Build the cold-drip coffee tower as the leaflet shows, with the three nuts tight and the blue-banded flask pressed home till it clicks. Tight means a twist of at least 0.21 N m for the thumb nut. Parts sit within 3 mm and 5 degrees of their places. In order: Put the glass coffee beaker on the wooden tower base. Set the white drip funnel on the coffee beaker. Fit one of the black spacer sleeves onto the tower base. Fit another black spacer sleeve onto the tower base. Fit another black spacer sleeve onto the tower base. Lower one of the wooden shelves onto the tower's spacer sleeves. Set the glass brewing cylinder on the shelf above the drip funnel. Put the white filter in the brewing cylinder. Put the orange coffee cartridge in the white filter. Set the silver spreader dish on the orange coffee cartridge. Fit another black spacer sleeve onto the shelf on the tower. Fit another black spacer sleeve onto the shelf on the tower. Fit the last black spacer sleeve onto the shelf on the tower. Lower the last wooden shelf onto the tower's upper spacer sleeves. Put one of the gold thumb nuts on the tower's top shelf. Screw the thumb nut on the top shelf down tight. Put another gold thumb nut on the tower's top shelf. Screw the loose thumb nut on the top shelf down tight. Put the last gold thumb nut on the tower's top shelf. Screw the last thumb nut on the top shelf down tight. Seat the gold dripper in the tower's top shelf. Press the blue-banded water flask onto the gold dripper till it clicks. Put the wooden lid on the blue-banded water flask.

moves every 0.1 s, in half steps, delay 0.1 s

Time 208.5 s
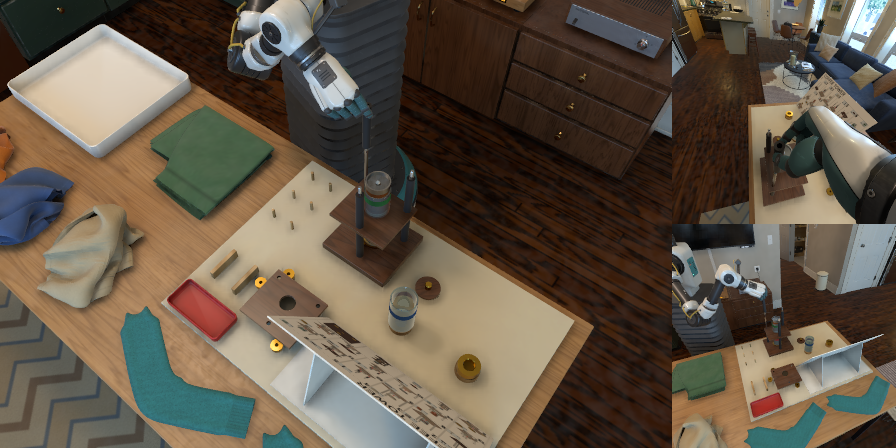C556 R507702453550586512536492407004t516532624i516558626m507545562r489543556l478542551e441721519

hold
hold
hold
hold
hold
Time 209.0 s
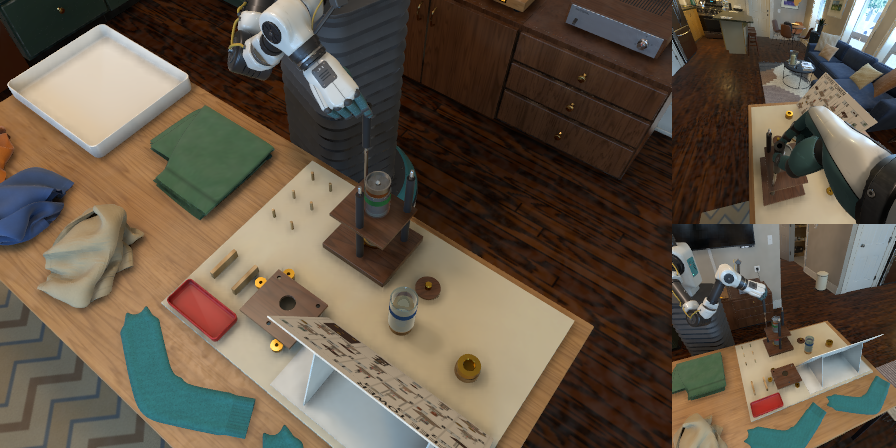C556 R507702454550586513536493407004t515532624i516558626m507545562r489543556l478542551e441721518

R494502500
R494498500
R492494500
R492492500502500498500
R494496500504500498500
R496504500504500498500
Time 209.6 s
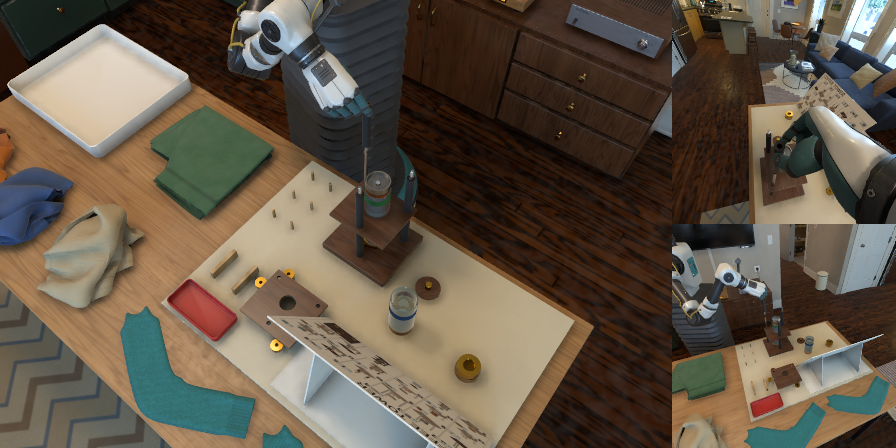C556 R507700453550586513536493407004t515532624i516558626m507545562r489543556l478542551e441720518

R494510500
R494514500
R492514502
R494514502
R494518502
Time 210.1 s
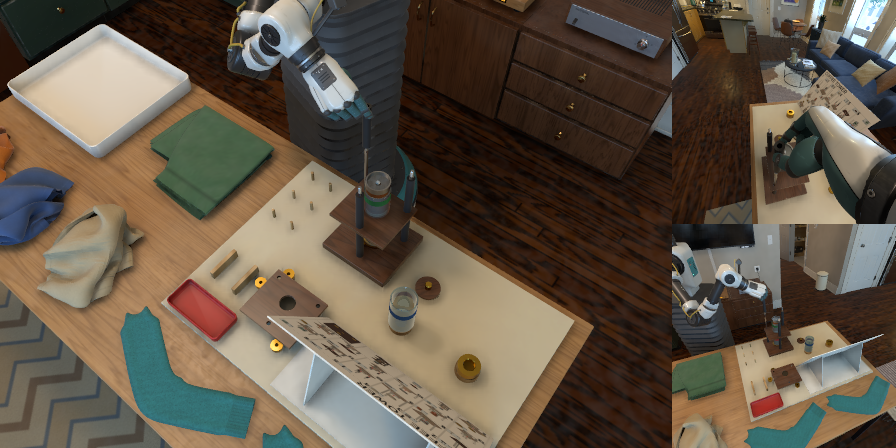C556 R507702453551585515536495407004t515532624i516558626m507545562r489543556l478542551e441721518

R494502502
hold
Rt502515495i503484494
hold
R494500502
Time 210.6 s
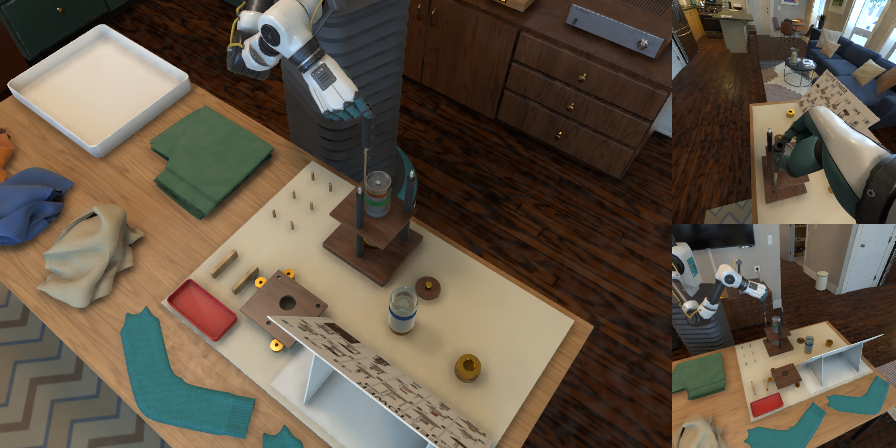C556 R507702453550585515536495407002t515533624i516557625m507545562r489543556l478542551e441721518

hold
R494500500
R494498500
R494496500502500500500
R494498502
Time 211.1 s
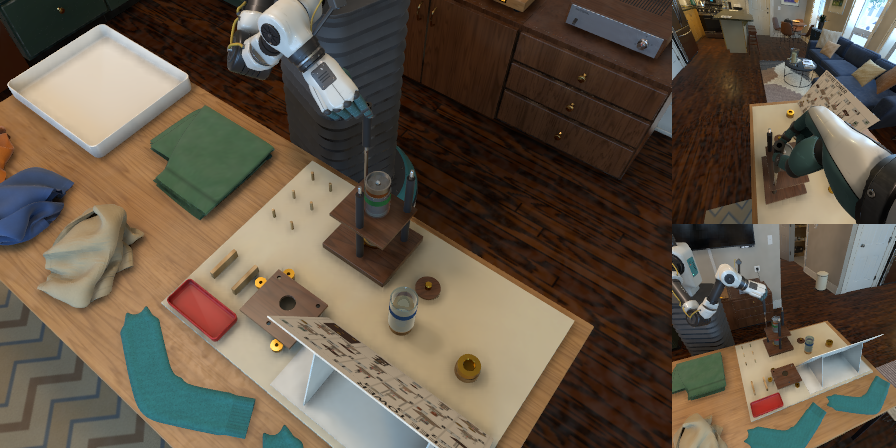C556 R507701453550585515536495407004t516532624i517558626m507545562r489543556l478542551e441720518

R494502502502500500500
R494508502
R494512502
R494514502
R494514502
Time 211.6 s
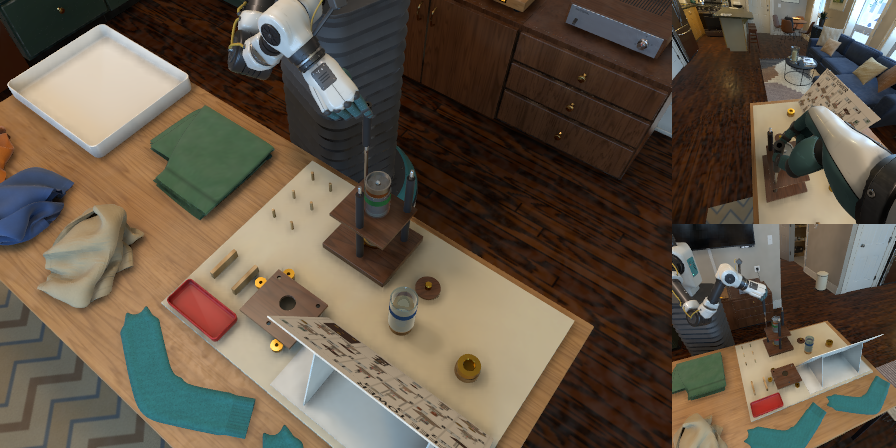C556 R507702453550585516536496407004t516532624i517558626m507545562r489543556l478542551e441720518

R494514502
R494512502500500500500
R494508502
hold
hold
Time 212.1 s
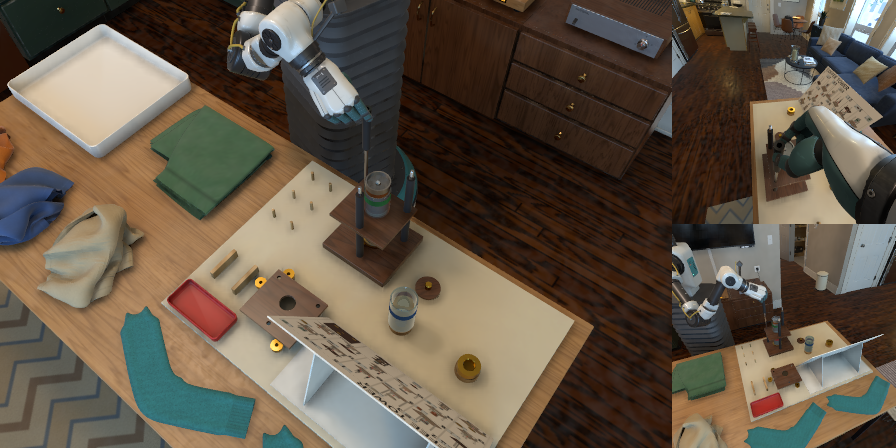C556 R507705454550585516536497407004t516532624i517558626m507545562r489543556l478542551e441722519

R494524500
R494548500
R494566500
R496572500
R496576500
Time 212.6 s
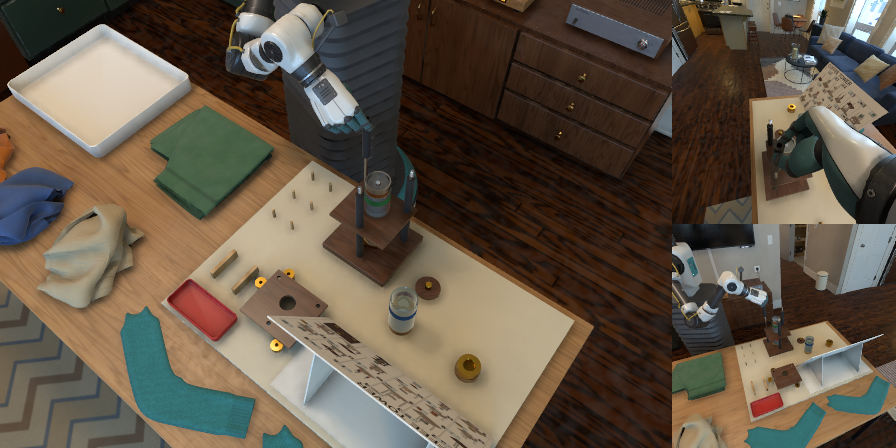C556 R507712453550585516536497407004t516532624i517558626m507545562r489543556l478542551e439725522

R496574500t503517494
R494572500
R494568500
R494556500
R494540502t502513496i502487495
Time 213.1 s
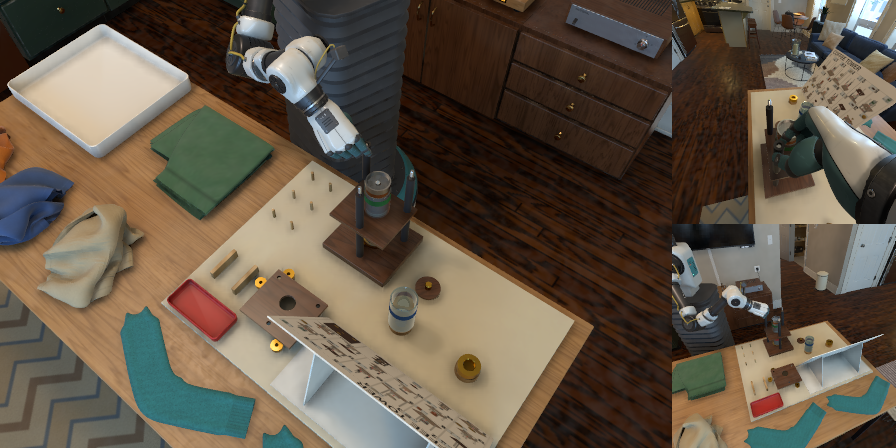C556 R507731453550585516536497407004t516532624i517558626m507545562r489543556l478542551e438732530

R494522502t500505499i500496499
Rt500499500i500501500
Rt500497500i500503500
Rt500495500i500505500
Rt499491500i499511499m500499505r500498504l501498503
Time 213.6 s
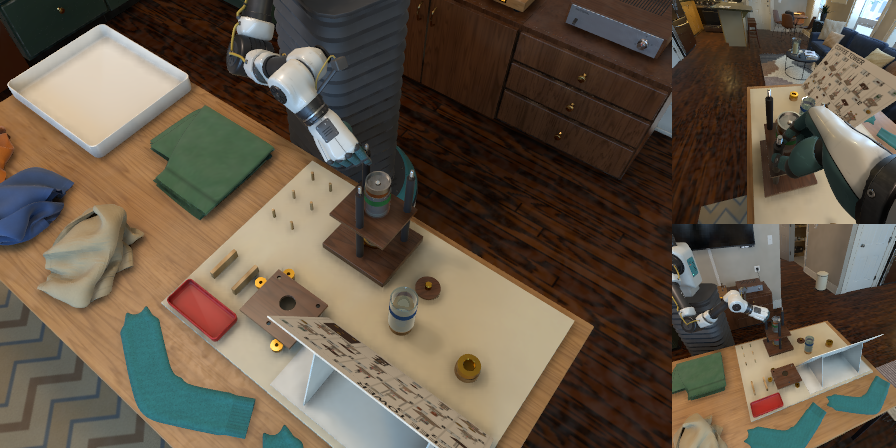C556 R507736453550585516536496407007t516530624i517560626m507545562r489543556l478542551e437734532

Rt499494500i499509499m500499506r500499504l500499503
Rt499498500i499505500m500500506r500498507l500499504
Ri499501500m500500506l500499502
Ri499499500m500500506r500500504l501498504
Rm500499504r500500502
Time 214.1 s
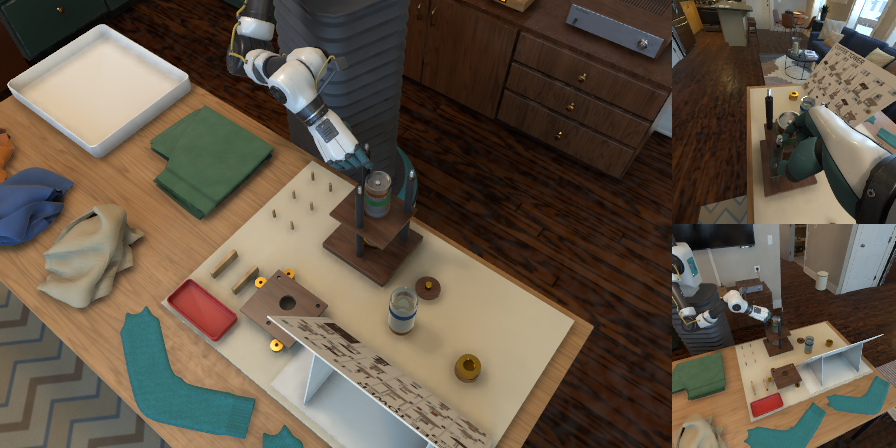C556 R507736453550585516536497407018t515524624i516570626m507544569r490540562l478540555e437734532

Rm499500502r500500502l501499503
Rr500500502
Rr500500502l500500502
Rm500500501
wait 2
R496500500
hold
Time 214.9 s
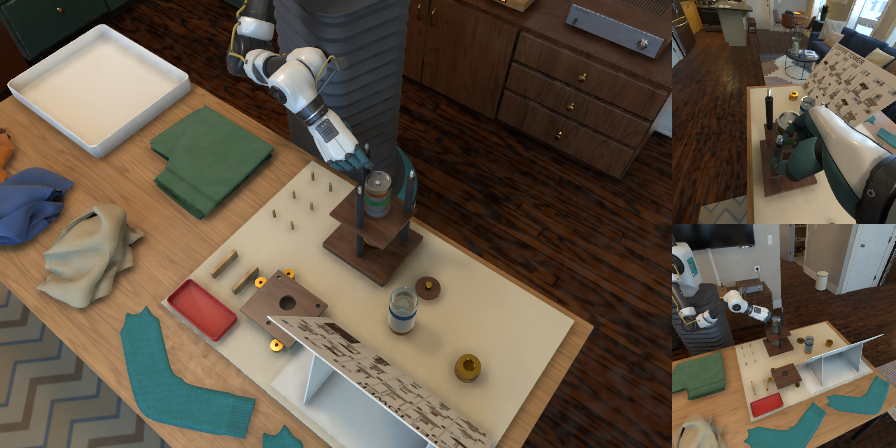C556 R507736453550585516536497407017t515524624i515569625m506543574r490541566l478539560e437734532

hold
hold
R494478502
R488458502502502500500
R470470495504506504500
R450502489508510508500
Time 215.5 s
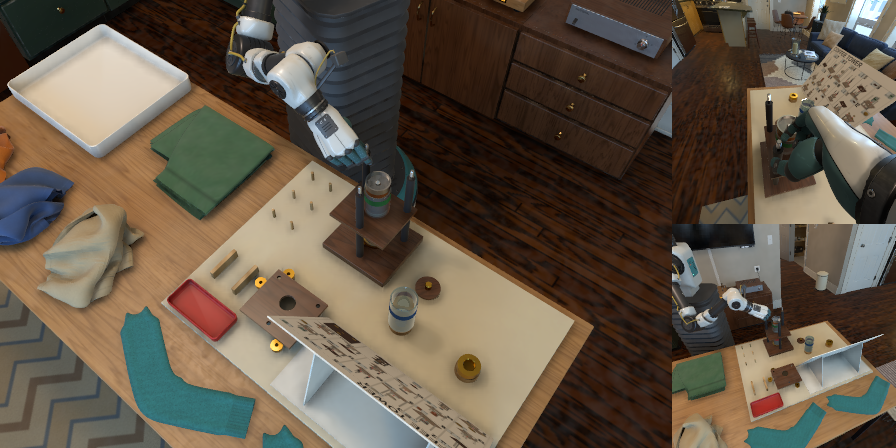C556 R507732453550585516535497406017t515524624i515569625m506543574r490541566l478539560e437732530

R425528482512516512500
R403538477514522514500
R393540477514526516500
R389540479513526518500
R389538481513528518500
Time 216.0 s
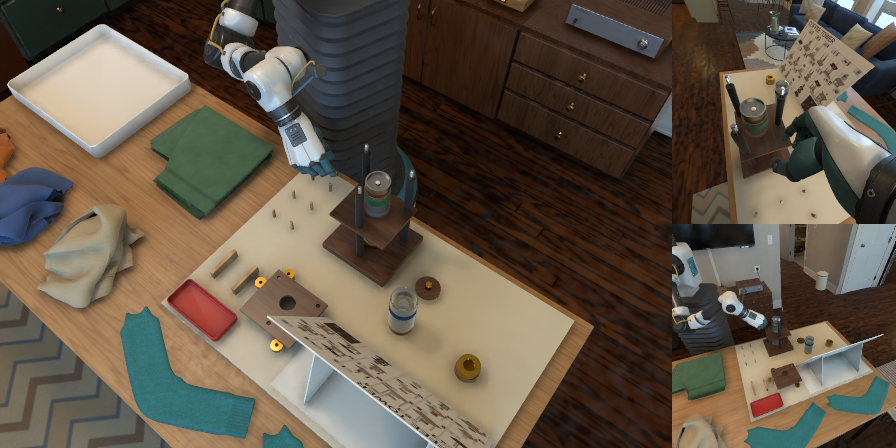C556 R487737448543589518519510402017t515524624i515569625m506543574r490541566l478539560e424726530

R388536483514528516500
R388536487512530516500
R390536491511532518500
R390536495511532518500
R392534497510532516500
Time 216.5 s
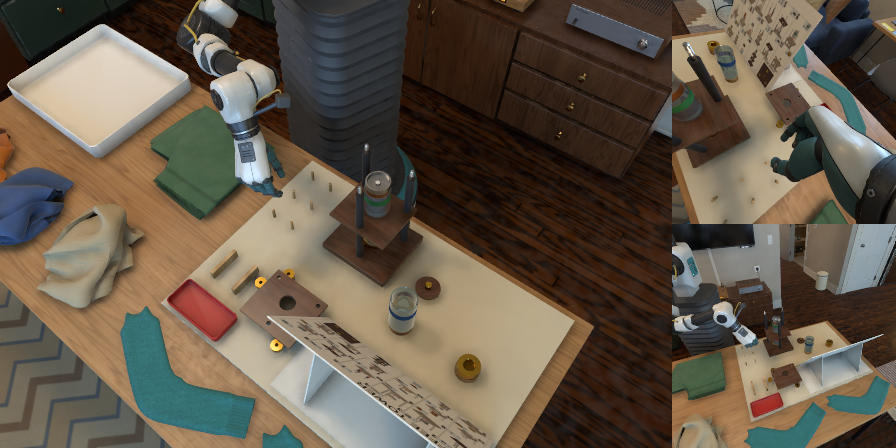C556 R458746443533593518490523403017t515524624i515569625m506543574r490541566l478539560e411718532

R402530499508528514500
R420526502506524512500
R454516503502514508500
R482508503
hold
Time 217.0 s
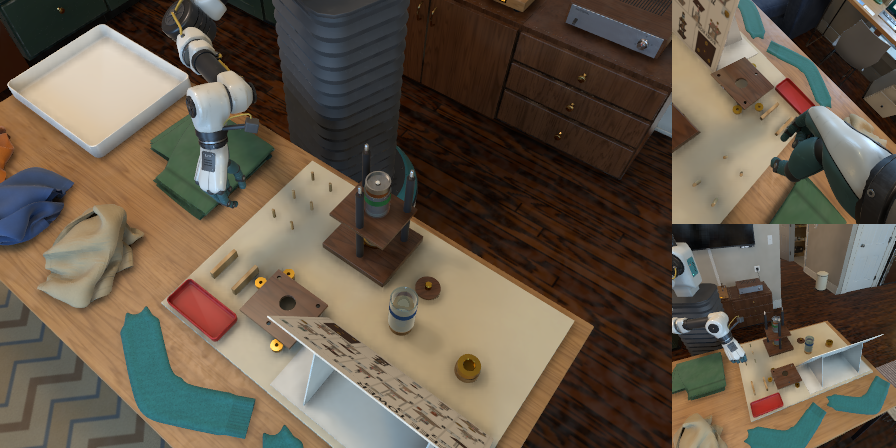C556 R437753443527595517466526410017t515524624i515569625m506543574r490541566l478539560e405712534

R496502502
hold
B504501501
B511502504
B519503507
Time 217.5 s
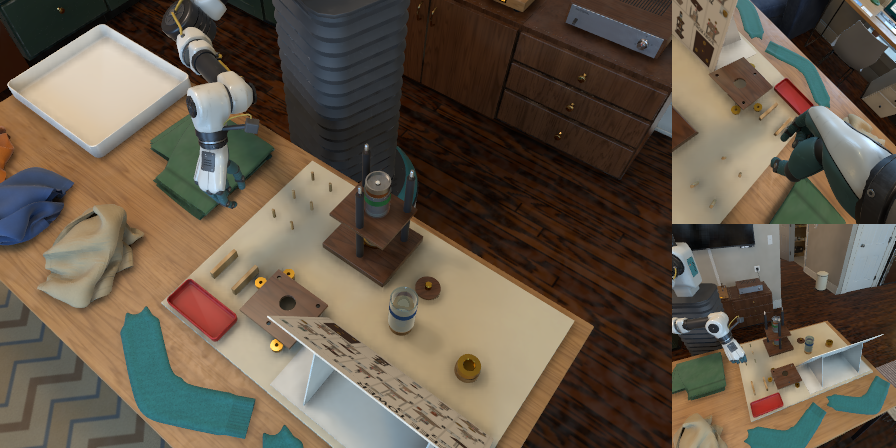C556 R437753442526595517466525410017t515524624i515569625m506543574r490541566l478539560e405713534

B526504510
B532505512
B537505513
B541506515
B545507516
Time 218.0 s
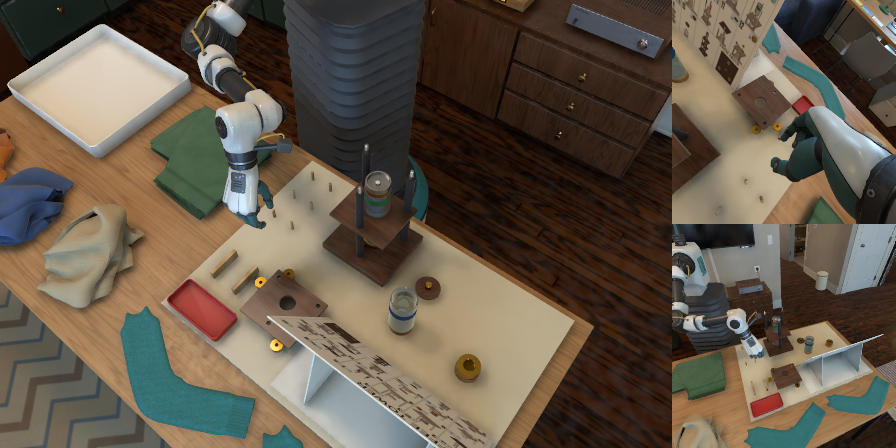C556 R456753427525595518470525408017t515524624i515569625m506543574r490541566l478539560e419713519

B547507517
B547507517
B546507517
B544507516
B540506515
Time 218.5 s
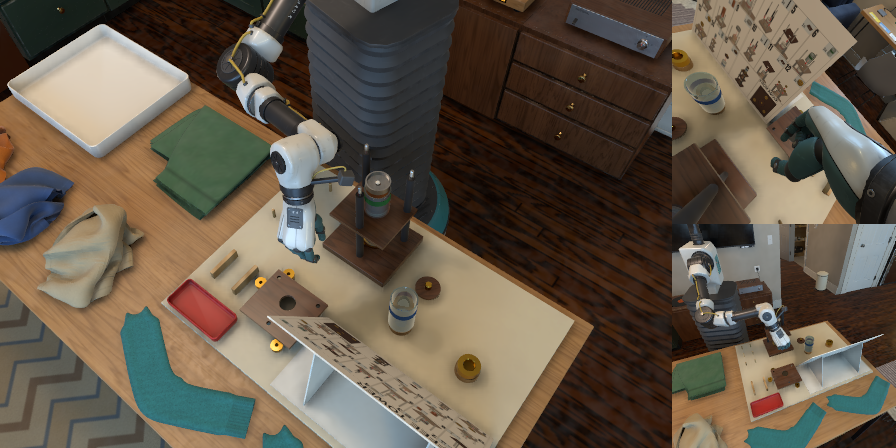C556 R485753405524595520476526406017t515524624i515569625m506543574r490541566l478539560e442713495

B536505513
B530504511
R493502503 B524504509
B516503506
B509501503
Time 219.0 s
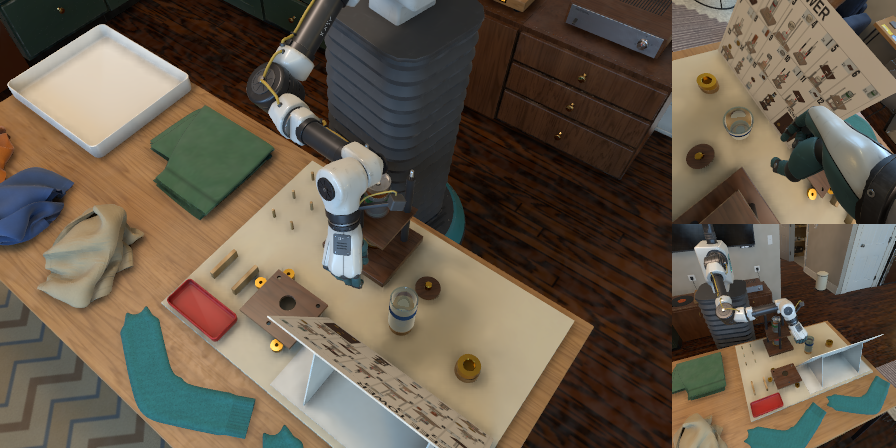C556 R506753392523595521480526405017t515524624i515569625m506543574r490541566l478539560e459713479

hold
hold
hold
hold
hold
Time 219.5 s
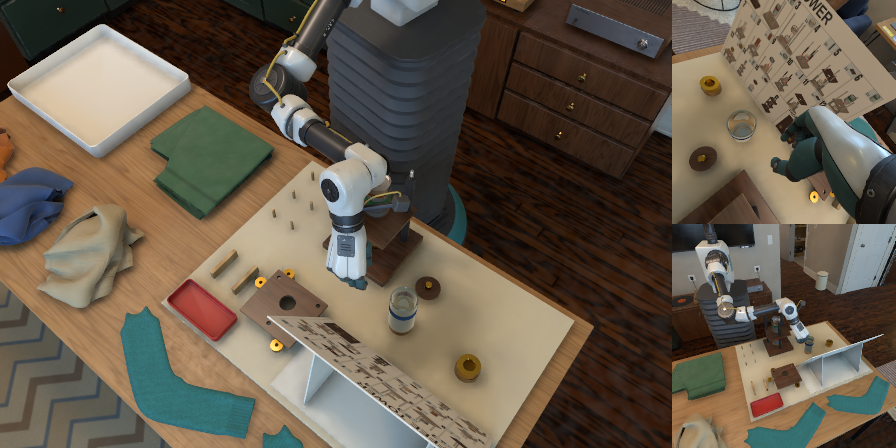C556 R506753392523595521480525405017t515524624i515569625m506543574r490541566l478539560e461713477

R468516496502506502500
R436530492503514507500
R415540488502518511500
R408544489502518513500
R408550491499520514500
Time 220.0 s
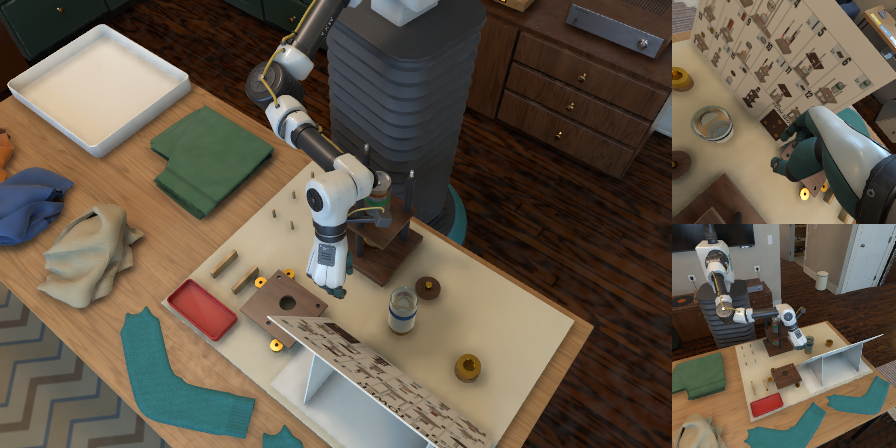C556 R494759389520596520470526408017t515524624i515569625m506543574r490541566l478539560e459711478

R408554493497520518500
R410556493494520519500
R412556493490522519500
R410556491484524517500
R410554489481522517500
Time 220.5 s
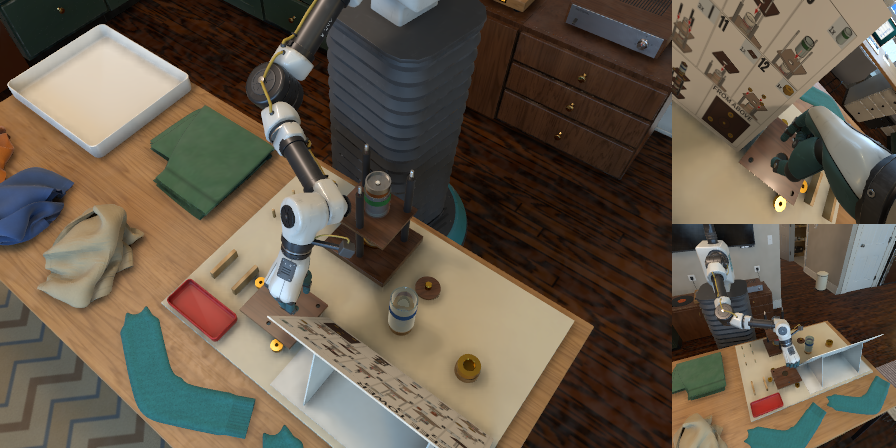C556 R470773387508599513449515415017t515524624i515569625m506543574r490541566l478539560e458715481

R423546487481520513500
R439536488484516509500
R465520491491510506500
hold
hold
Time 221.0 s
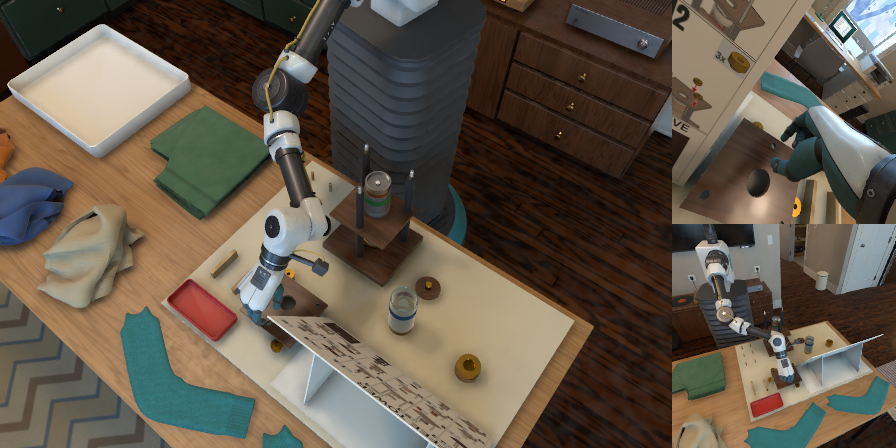C556 R454781384500600500437500422017t515524624i515569625m506543574r490541566l478539560e461720483

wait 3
R498504500
hold
R498504500
hold
hold
Ri500502501
Rt499492502i500510502m499501510
Rt499479502i503521502m499514535
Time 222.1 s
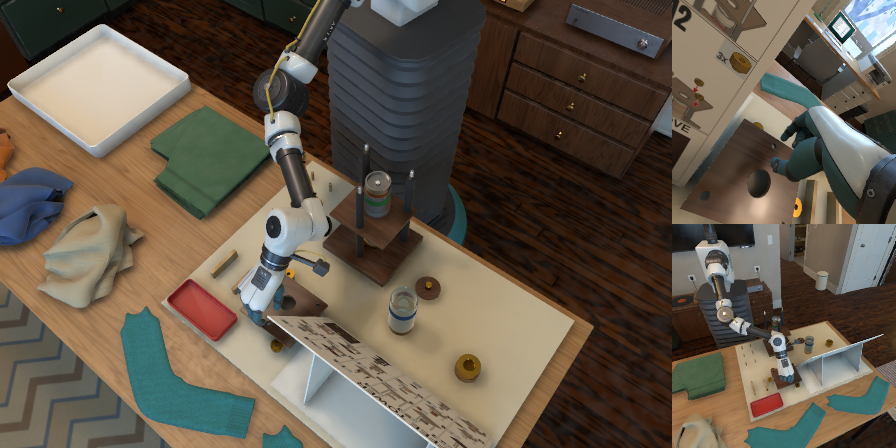C556 R455781384500600500437500422018t515524624i515571626m506543574r490541566l478539560e461720483

Rt500469499i506529499m498544548
Rt501472497i506524497m500558539
Ri506516497m501543518
Rt500492498m502524501
Rm501511499
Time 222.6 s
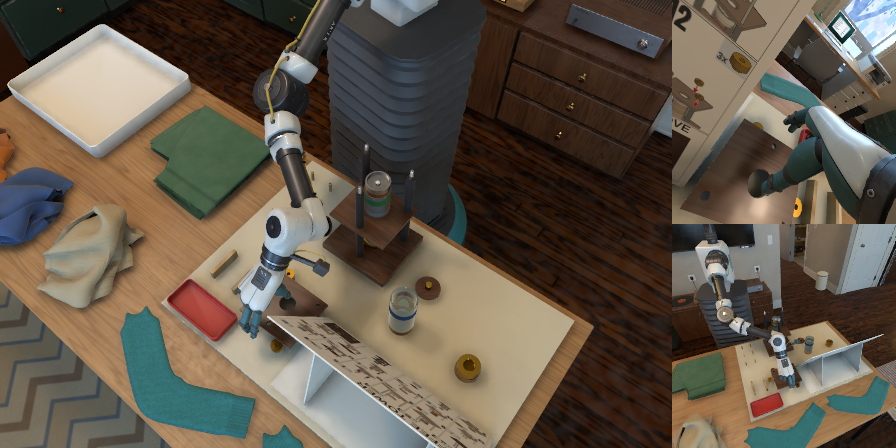C556 R455781384500600500437500422096t515489623i522604625m505598627r490541566l478539560e461720483

hold
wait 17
Rt500506501i500496501m500497500
Rt500515501i500485501m500488500
Rt500509501
Rt500506500i500496500m500489500
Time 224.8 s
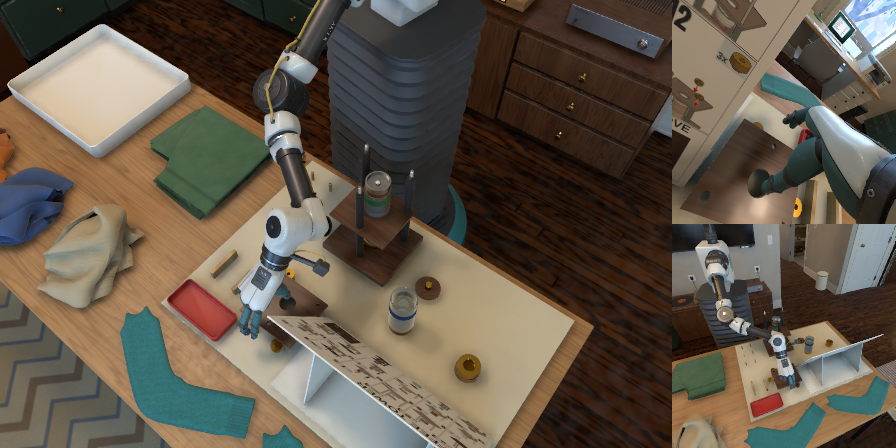C556 R455781384500600500437500422092t515494624i524600626m506602626r490541566l478539560e461720483

Rt500503500i500498500m500495500
Rt500504500m501500500
Rt500511501i500493500m500498500r500500498l501501498
Rt500501500i500499500m500499500r500499500l501500500
R498504500
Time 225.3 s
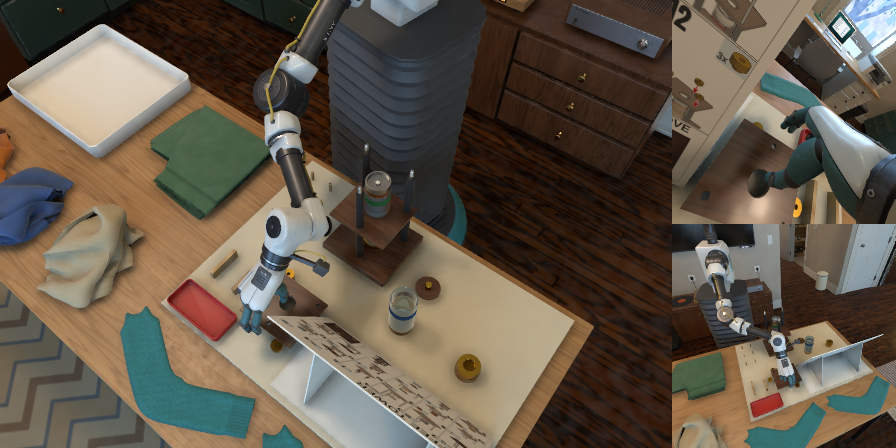C556 R455781384500600500437500422073t515504625i524590626m507593626r490541566l478539560e461720483

R500516500r500500501
R502530500
R502538500
R500534500
R500524500
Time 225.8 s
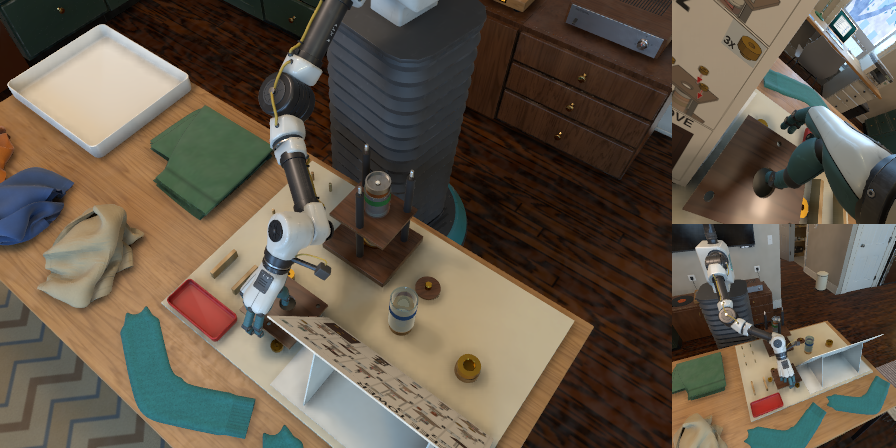C556 R455786384500600500437500422073t515503624i524590626m506591626r490540566l479539560e465723483

hold
hold
Rt500504500i500497500m500497500
R496504499t500505500i500496500m500495500
Rt500505500
R498504500t500505500i500496500m500495500
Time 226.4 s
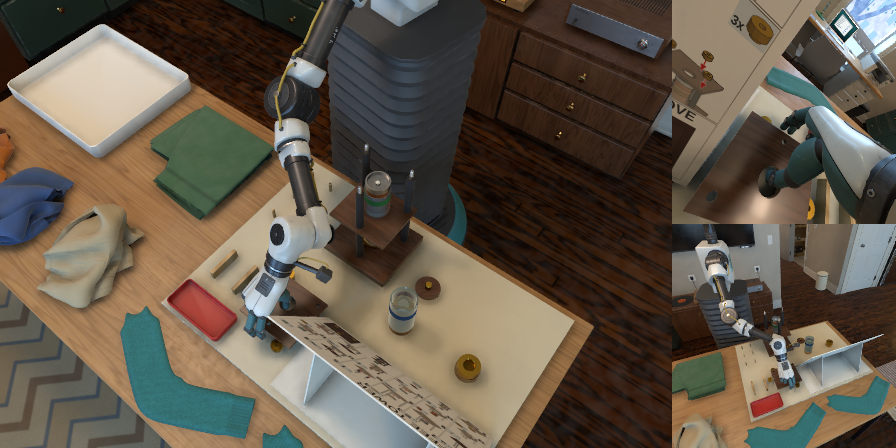C556 R456789384500600500437500422068t515506624i524588626m506589626r490540566l479539560e467725483

Rt500505500i500496500m500495500
Rt500505500i500496500m500495500
Rt500505500i500496500m500495500
Rt500499500i500495500m500499500
Rt500501500i500499500m500499500
Rt500511500i500496500m500495499r500500498l500501498
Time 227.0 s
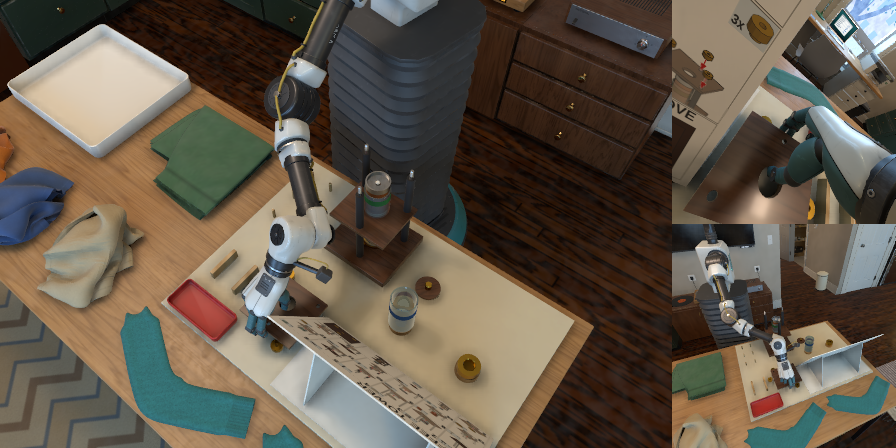C556 R456789384500600500437500422057t515510624i524582626m506582626r490540566l479539560e467725483

Rt501521498i499493499m500491498r500500497l500500497
Rt501525496i499490499m500489497l501500497
Ri499489499m500488497r500500497l501500497
Rt501524496i499488499m500487497r500500497
Rl501500498
R496502499r500500497l500500498
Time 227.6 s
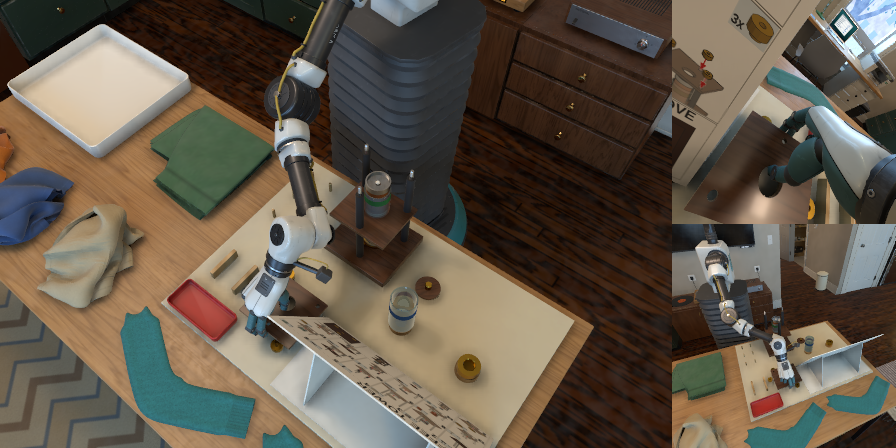C556 R456789384500600500437500422054t515513624i523582626m506582625r490540562l479539556e467725483

R494482499500498502500
R489458496501496506500r500501497l500500498
R478436488501494515500
R467424480502490523500r500501498l500501498
R468416478507492526500
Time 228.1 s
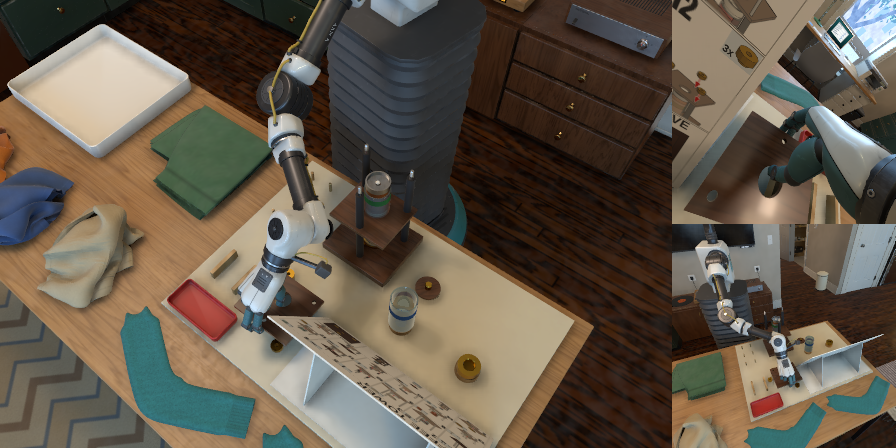C556 R453780383494600500439497421054t515513625i523582626m507582625r490541558l479539553e462721483

R475412481513496527500
R488418490516500521500r500501499l500501499
R496432497516504513500
R498460500511504506500
R498486502506502503500t502524496r499501499l500501500
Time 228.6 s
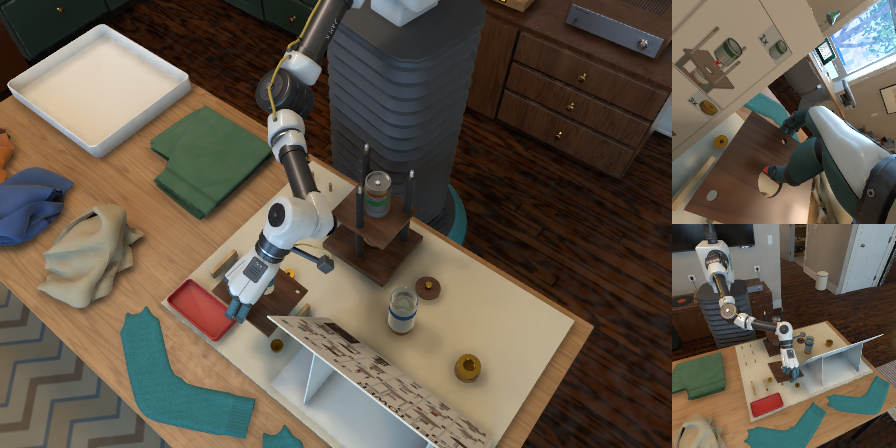C556 R448759380475596510442493418054t515513625i523581626m507582625r490542557l478541551e465715476

R498502502
hold
hold
B497498498
B490495495
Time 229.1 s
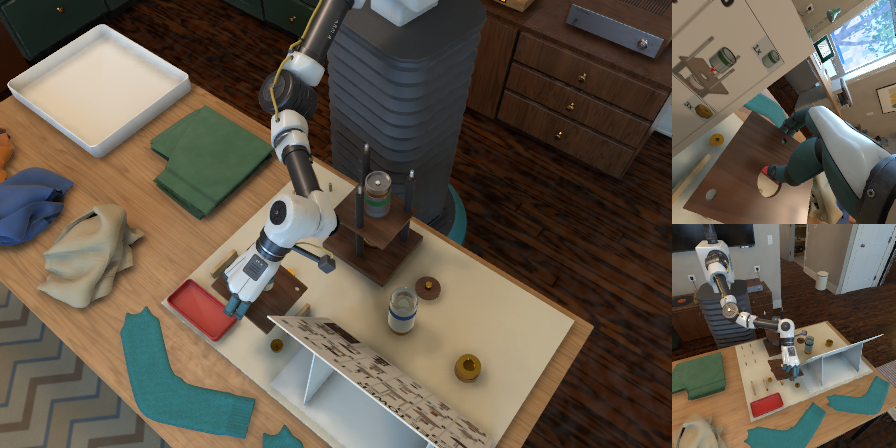C556 R448756380473596513442494419054t516513625i523582626m507581625r489542556l478542551e466714475

B482492491
B474488486
B467485483
B462483480
B459482479
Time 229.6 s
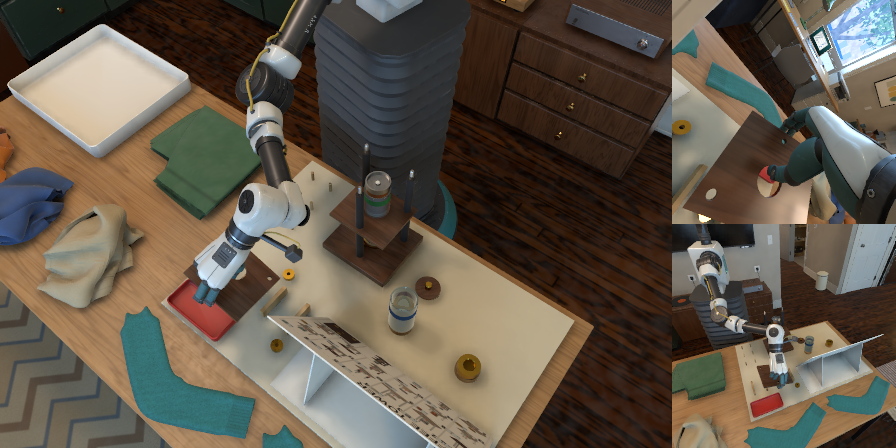C556 R429757389474596514439494421054t516513625i523582626m507581625r489542556l478542551e451714483

B456482478
B455483479
B458485480
Rt500524496i500488499 B461486481
B465486482
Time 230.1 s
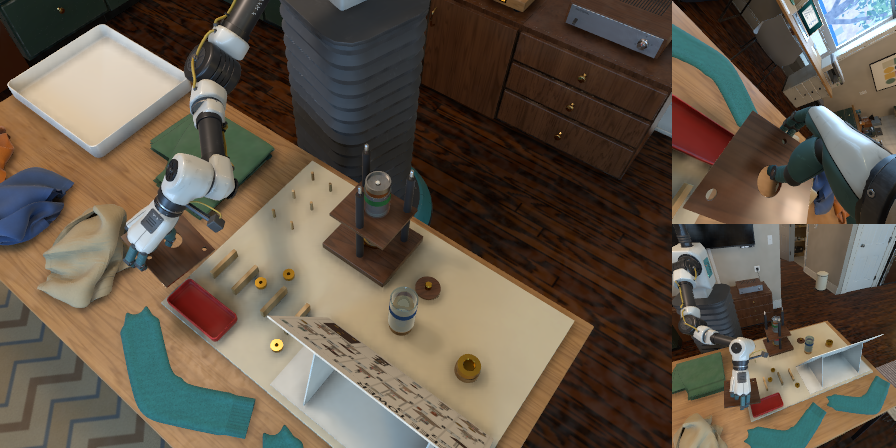C556 R393757410475596516432495427054t516513625i523582626m507581625r489542556l478542551e423715502

B470488485
B478491489
B486494493
hold
hold
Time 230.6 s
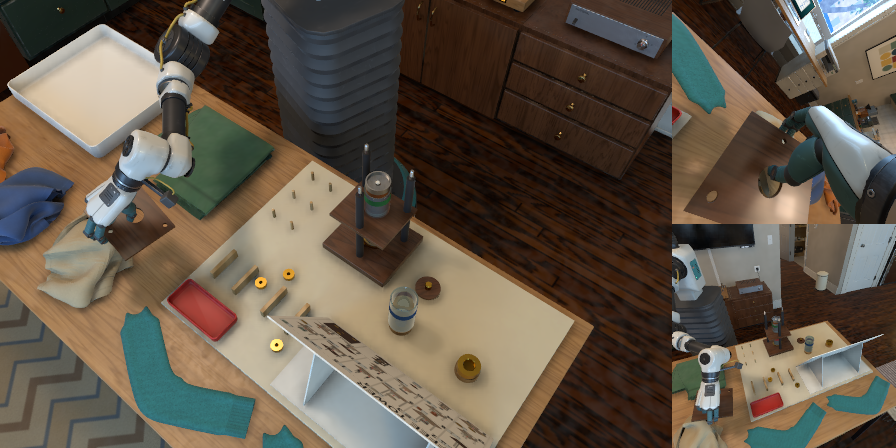C556 R371757425476596517429495430054t515513625i524581626m507581625r489542556l478542551e406715515

hold
hold
hold
hold
hold
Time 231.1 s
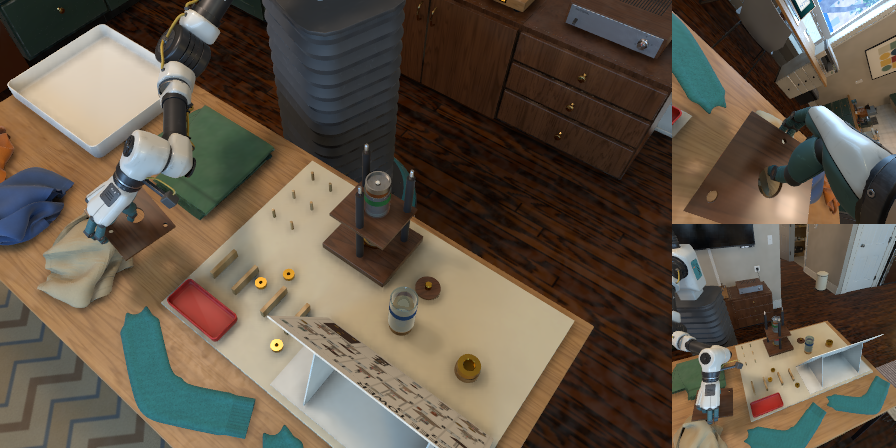C556 R372757425476596517429495430054t515513625i524581626m507581625r489542556l478542551e406715515

hold
hold
R540494497
R576488491498498498500
R600480485498496496500
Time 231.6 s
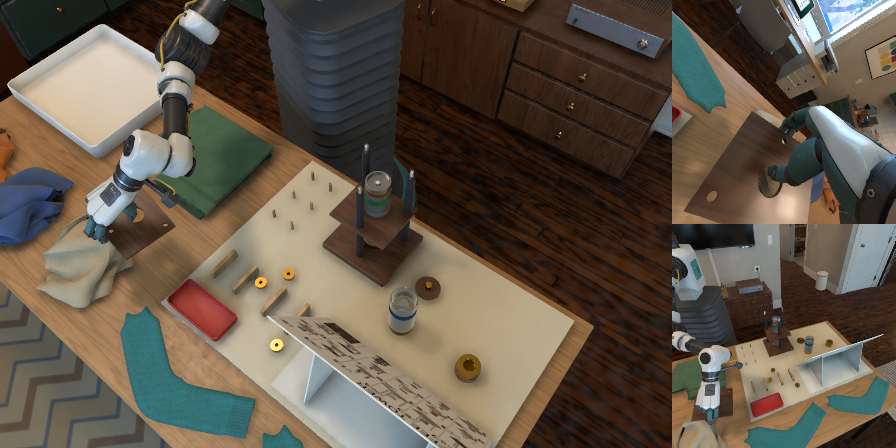C556 R374756424476596517429495430054t515513625i524581626m507581625r489542556l478542551e407716515

R604474482496496494500
R610468482496496494500t502524496m499488498
R608462486496496494500
R604454488496496494500
R600448487494494492500
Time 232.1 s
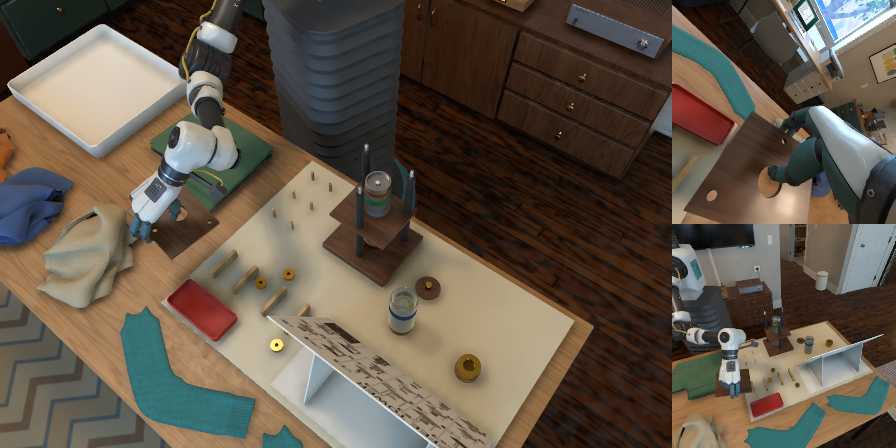C556 R401749420480597513431495428054t516513625i524581626m506581625r489542556l478542551e420722511

R598444487494494492500
R598440489494494492500
R600440491494494490500
R598444491494494490500
R600450493494496490500
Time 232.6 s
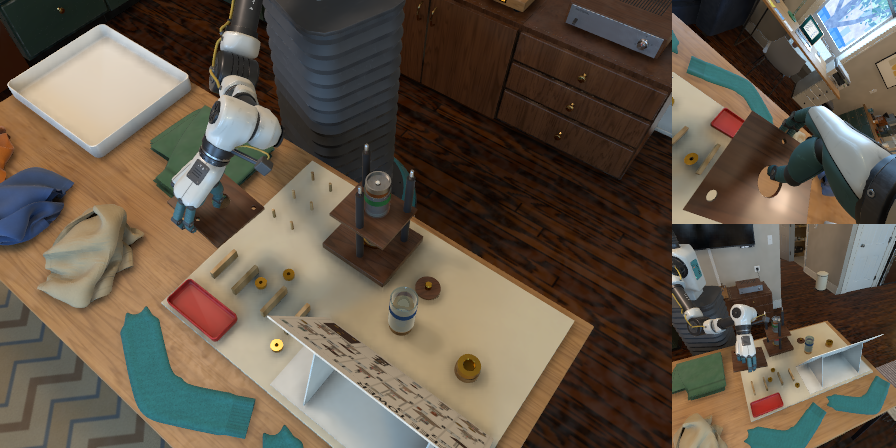C556 R428734416487599506435496424054t516513625i524581626m506581625r489542556l478542551e437723504

R604456498496496492500
R608462504496496492500
R608466508496496492500
R610472514498496492500
R612480518500498492500
